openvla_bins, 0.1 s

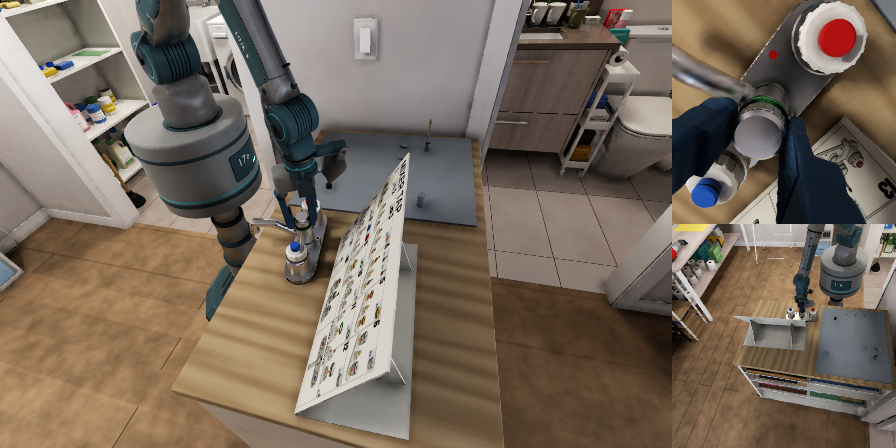R -62 -14 759, 7 71 70, 97 -21 12, 35. Base. Camera 615, -8 -71 -70

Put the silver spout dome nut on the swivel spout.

128 128 128 129 133 132 78 128 128 128
